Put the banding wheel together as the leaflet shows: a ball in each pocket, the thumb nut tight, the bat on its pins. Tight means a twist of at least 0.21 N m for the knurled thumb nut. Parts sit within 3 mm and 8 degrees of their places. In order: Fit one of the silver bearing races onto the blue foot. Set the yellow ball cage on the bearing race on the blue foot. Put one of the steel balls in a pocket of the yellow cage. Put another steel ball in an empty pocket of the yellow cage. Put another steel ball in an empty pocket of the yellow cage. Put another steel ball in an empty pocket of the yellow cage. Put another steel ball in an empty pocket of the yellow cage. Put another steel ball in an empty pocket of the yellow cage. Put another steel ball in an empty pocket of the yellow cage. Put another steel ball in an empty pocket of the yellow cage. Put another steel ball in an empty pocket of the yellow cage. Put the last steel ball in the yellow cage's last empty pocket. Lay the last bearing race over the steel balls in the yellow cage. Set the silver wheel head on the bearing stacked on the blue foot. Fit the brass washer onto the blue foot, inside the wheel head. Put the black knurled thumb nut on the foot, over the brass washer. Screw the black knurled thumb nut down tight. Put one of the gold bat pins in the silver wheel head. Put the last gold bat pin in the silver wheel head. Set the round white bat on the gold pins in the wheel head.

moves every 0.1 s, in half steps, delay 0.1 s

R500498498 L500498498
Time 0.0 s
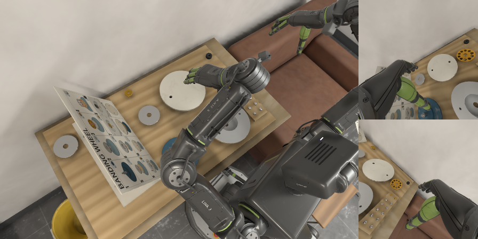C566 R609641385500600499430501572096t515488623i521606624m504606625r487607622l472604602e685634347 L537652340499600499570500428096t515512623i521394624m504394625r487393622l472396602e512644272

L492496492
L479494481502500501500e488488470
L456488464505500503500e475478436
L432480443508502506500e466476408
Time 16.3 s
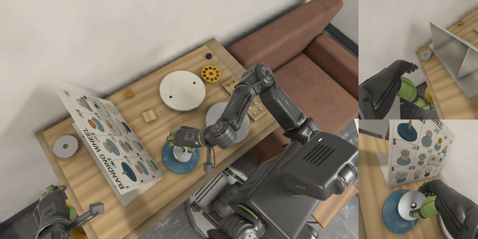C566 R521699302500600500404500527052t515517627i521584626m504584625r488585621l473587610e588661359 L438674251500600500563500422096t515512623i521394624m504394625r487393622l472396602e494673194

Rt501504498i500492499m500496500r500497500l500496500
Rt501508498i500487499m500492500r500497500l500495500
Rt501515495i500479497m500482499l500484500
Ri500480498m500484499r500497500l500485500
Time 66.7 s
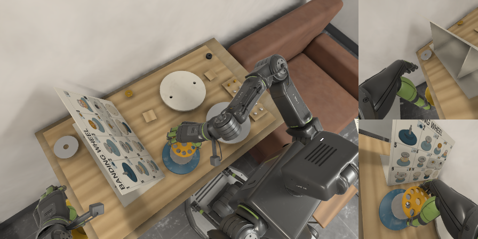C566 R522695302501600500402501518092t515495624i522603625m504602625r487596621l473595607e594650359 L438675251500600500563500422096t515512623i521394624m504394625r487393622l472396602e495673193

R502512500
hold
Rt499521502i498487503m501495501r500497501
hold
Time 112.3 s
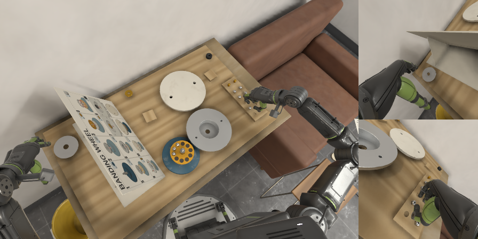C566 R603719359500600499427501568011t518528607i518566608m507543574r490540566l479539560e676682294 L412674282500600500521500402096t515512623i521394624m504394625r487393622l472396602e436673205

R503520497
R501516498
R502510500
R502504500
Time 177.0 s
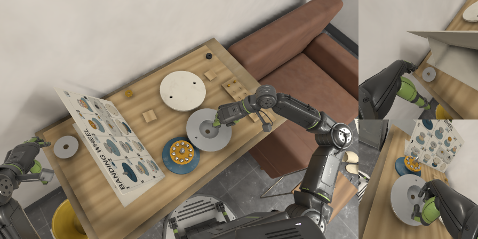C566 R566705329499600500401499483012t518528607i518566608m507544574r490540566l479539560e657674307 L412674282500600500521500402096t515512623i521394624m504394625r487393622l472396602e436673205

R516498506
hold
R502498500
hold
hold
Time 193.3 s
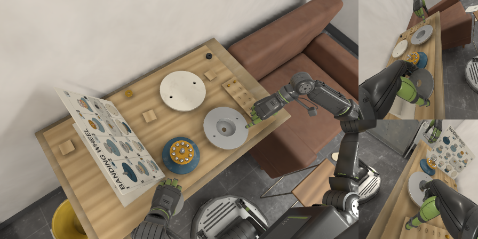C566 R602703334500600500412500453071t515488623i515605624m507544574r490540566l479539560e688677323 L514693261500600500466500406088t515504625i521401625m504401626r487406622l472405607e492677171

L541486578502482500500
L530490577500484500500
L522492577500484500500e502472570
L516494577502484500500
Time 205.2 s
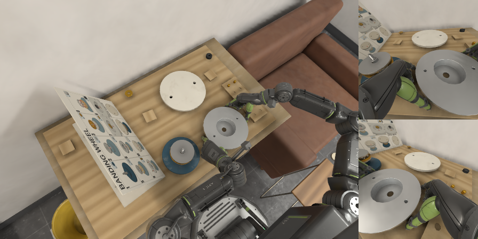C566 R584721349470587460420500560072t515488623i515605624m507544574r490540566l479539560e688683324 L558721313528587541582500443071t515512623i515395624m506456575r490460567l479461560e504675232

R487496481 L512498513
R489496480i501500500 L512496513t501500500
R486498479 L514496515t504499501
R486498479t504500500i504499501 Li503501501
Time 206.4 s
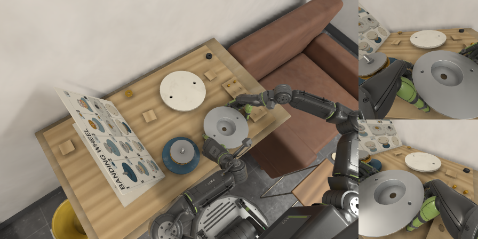C566 R584721349469586460421501561074t513486622i514607623m506543574r490540566l479539560e688682324 L559721315529587541583499444072t513513622i515394623m507457574r490460567l479461560e505676234

R474460480502492500500t509505502i505496502 L502458501500496502500
R457448478502488500500 L493448496500490502500t510495502i503503501m499500502e509468502
R432440478502480500500i505495502 L477440491502482500500t511495502i503504501m499500501e504460493
R412436477502472500500t509505502 L464436487502476500500t511494502i503505501
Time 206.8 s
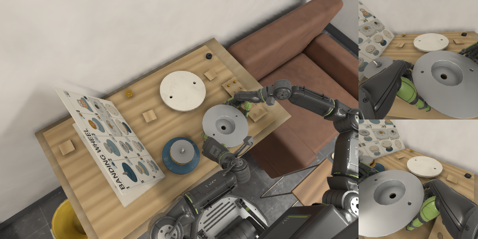C566 R577712349473586458417501555073t513487622i515607623m506543575r490540566l479539560e680679327 L555713313525587543587500450072t513514622i515395623m506457575r490460567l479461560e505670232

R399436477502468500500t510505502i504495502m500500501 L457434484500472500500i503505502
R396436473502466500500i504495502 L453432485500472500500i503506502m500500501
R401436470502474501500t511506502i504494502 L449434488500478500500t512493502i503508503
R405436467500482502500i504492502 L444436490500484502500i503510503
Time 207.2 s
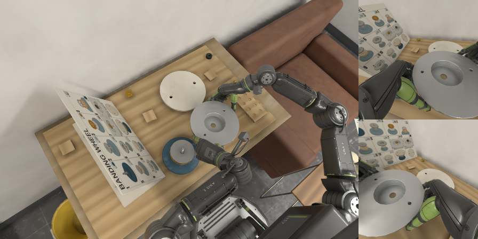C566 R555699348482587453407501536072t514487623i515605623m506543575r490540566l479539560e655675329 L541699308516587547595500469071t514513622i515397624m506457575r490460567l479461560e503664226

R408444464500488502500i504492503e394468480 L437446489500490502500i503511503e486484462
R411456461502492501500t510506502i504491503e400470472 L432456491502494500500i503511503m501499500e483490459
R420470463502494501500i504490503e412482471 L439472495t511492502i503511503e485498465
R431484466500494502500i504488503 L450482497500498500500t512492502i504511503
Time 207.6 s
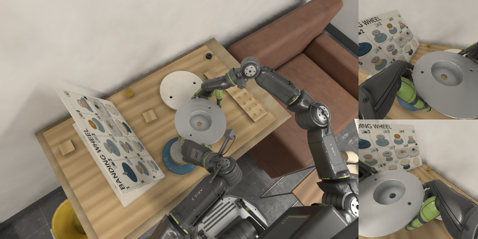C566 R540693346484587453405501533072t514487623i515604624m506543575r490540566l479539560e634670324 L528693305514587548596500473071t514514622i514398624m506457574r490460567l479461560e499662216

R438492468500494502500t511506502i505488503 L456492499
R443496469t511507502i505488503m500501500 L461496500500498502500t512493502
R455496470502494501500 L471496501t511494502m500500501
R468494471 L485494504502498500500t511495501
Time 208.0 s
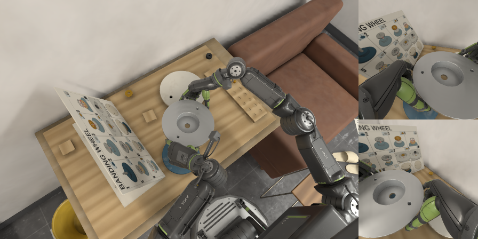C566 R530693344485587452405501531071t515486622i515602624m506543574r490540566l479539560e620670318 L518693303513587548597500475071t514514622i514399625m507456574r490460567l479461560e496665210

R481492474t510508502i505490503 L496492507t510495501i505509503
Lt510494501
Rt510508502 Lm499500501
L511492510t508496501
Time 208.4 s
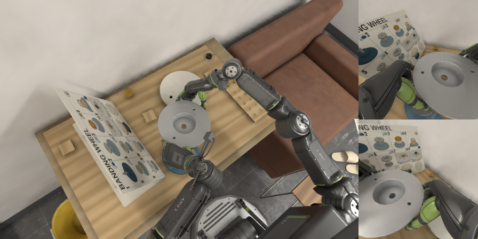C566 R528693344485587453405500531071t516487623i515602624m506543574r490540566l479539560e618670317 L516693303512587548597500476070t514512622i515398625m506456574r490460567l479461560e495665209

R494492477t509508502 Lt505496501
Rt508508502 Lt503495501
Rt507507502 Lt505495501
Rt507506501m500500501 Lt501495501
Rt506505501 Lt506496501
Rt506504500 Lt502496501m501500501
Ri506490503 Lt507498501
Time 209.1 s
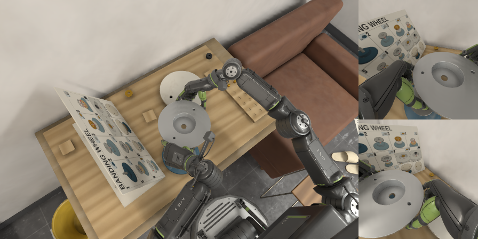C566 R528693344485587453405500531068t515489623i515602624m506543574r490540566l479539560e618670317 L516693303512587549597499477068t511510622i515398625m506456574r490460567l479461560e495665209

hold
Rt504503501 Lt503498500
Rt503503501 Lt504498500m500500501
Rt504503501
Rt506503501 Lt507497501i505510502
Rt505503501 Lt507498501
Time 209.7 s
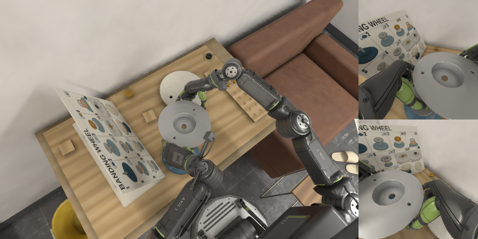C566 R528693344484587453405500532067t514490622i515601625m506543574r490540566l479539560e618670317 L516693303512587549597500477066t511510622i515399625m507457574r490460567l479461560e495665209

Rm500501502 Lt505498501
Lt507498501m499500501
Lt508499501
hold
hold
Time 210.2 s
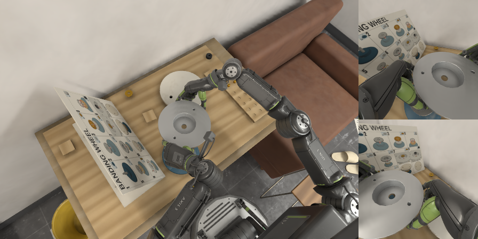C566 R528693344485587453405500532067t513491623i515602625m507544575r490540566l479539560e618670317 L516694303512587548597500476066t511510622i515401625m506457574r490460567l479461560e495665209

Rm501500501
Rt505502500 Lt508498500m500499501
hold
Lm501499501
Rt505502501m500500501
Ri505490503
Lm500500502
Rm499500501
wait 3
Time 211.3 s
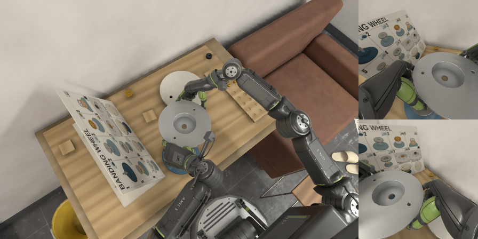C566 R528693344485587453405500532068t514490622i515602625m506544574r490540566l479539560e618670317 L516694303512587549597500477065t512509622i515401625m506457574r490460567l479461560e495665209

hold
hold
Li504507502
hold
Rt506502500
Rm500501500 Lm499500501
hold
Rt505502501
hold
Rm500499500
hold
hold
Lm501500501
hold
hold
Lm500499501
hold
hold
hold
Lm500500501
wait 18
Lm500501502
hold
Rm501500501
hold
R495492472 L509492504
R495492464 L510492498m499499501
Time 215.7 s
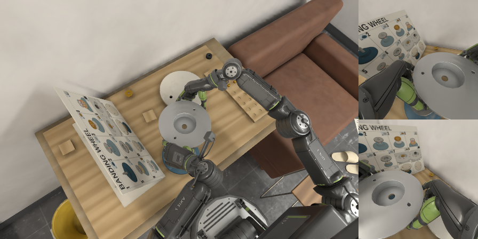C566 R528693344485587453405500532068t513490623i515601625m507543574r490540566l479539560e618670317 L516694303512587549597500476065t512510622i515402625m506457575r490460567l479461560e495665209

R496492452500494502500 L510490483500504502500
R495490433501494504500 L509490465503504503500i505507502
R494490421501494506500 L508492452503504503500
R494490415501494506500m499500500e534488512 L507492447503504503500m500499500
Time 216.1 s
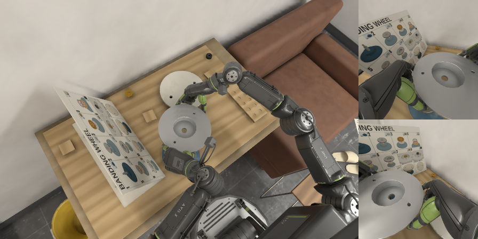C566 R528693337484587453405499531068t513490623i515601625m507543574r490540566l479539560e626670321 L516694296511586549597501476065t512510622i515401625m505457575r490460567l479461560e493666202

R495492419501494504500e524486506 L508494452
R495492431 L507494463500504502500m501500500
R496498443500496502500 L508498475500504502500
R496504453 L509506485e498502486
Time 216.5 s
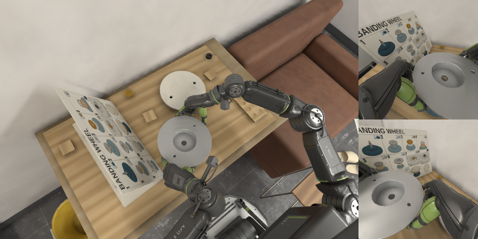C566 R527694325482587454405497531068t513490623i515601625m506543574r490540566l479539560e632668323 L515694285509586550597503476066t512510622i515401625m506456574r490460567l479461560e492668193

R496508462 L509510496e500500494
R496512470 L509510504m500500501
R498512476 L510512508
R496508478 L509510510
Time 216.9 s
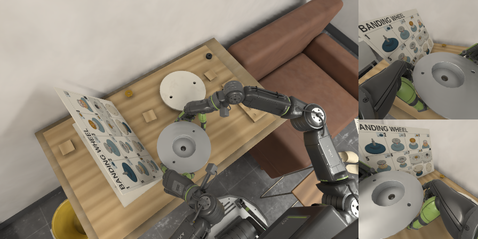C566 R527698322482587454405497531068t512490623i515601625m506543574r490540566l479539560e633670324 L515698282509586550597503476066t512510622i515401625m506456574r490460567l479461560e491669190

R496504478 L509504510
hold
hold
hold
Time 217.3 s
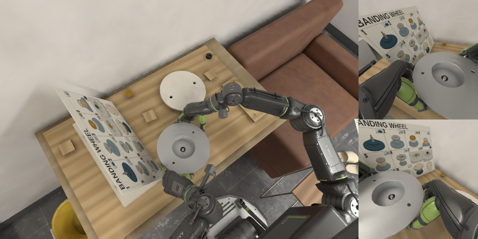C566 R527700322482587454405497531068t512490623i515601625m506544574r490540566l479539560e633671324 L515700282509586550597503476065t512510622i515401625m506457575r490460567l479461560e491670190

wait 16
Lm500501501
hold
Rm500501500
hold
hold
Lm500499500
Li506507502
Rm500499500
hold
hold
Rm501500501
hold
hold
hold
hold
hold
Li505508502
Rm499500501
hold
hold
hold
hold
hold
Rm500499500
hold
hold
Lm499500501
R496496478 L509496510
R496500478 L509500512
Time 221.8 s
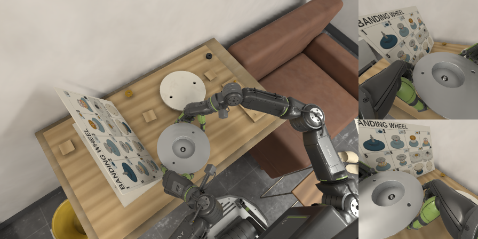C566 R527700322482587454405497531067t512490623i515601625m506543574r490540566l479539560e633671324 L515700282509586550597503476065t512510622i515401625m505456574r490460567l479461560e491670190

R496500478m500501500 L509502512
R496500478 L511500510
R498502476 L511500510
R498502478 L509500510
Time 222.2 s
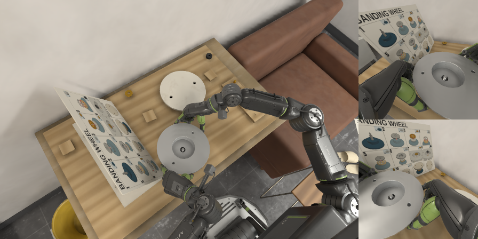C566 R527702323482587454405497531068t512490623i515601625m506544574r490540566l479539560e633672324 L515702282509586550597503476065t512510622i515401625m505456574r490460567l479461560e491671190

R496502478 L509502510m501500501
R496502476 L509504510
R498502476 L509502510
R498500478m500499500 L511500510
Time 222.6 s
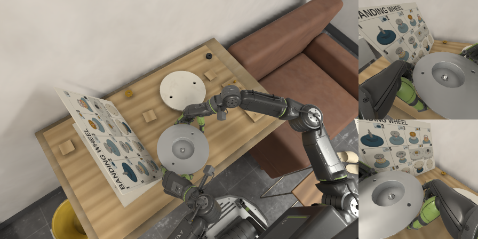C566 R527704323482587454405497532068t512490623i515601625m506544574r490540566l479539560e633673325 L515704282509586550597503476065t512510622i516401625m506457574r490460567l479461560e491672190

R496498478m500499501
R496498478 L509498510
hold
Lm501500500
